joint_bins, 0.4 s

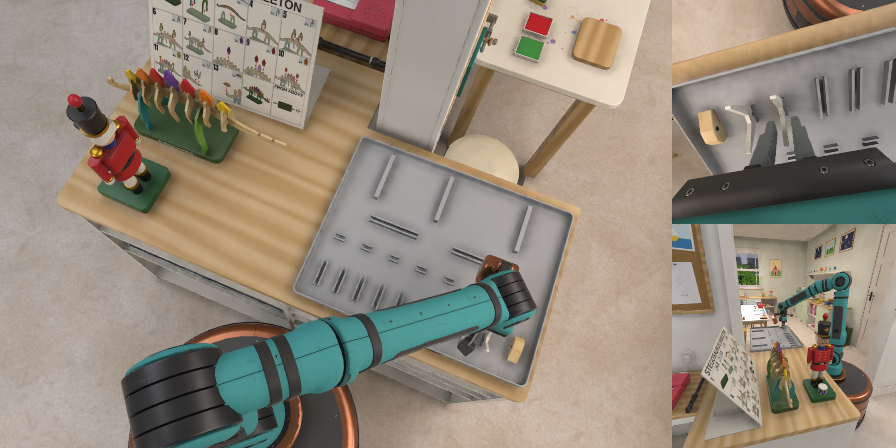R joints 47 -2 121 0 61 -47, 422 -386 42, -1 0 -100, 0 100 0, 21. Base. Camera 136 -189 1146, 32 13 -94, 39 -92 1

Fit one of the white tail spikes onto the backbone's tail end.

128 128 128 128 128 128 48 128 128 128
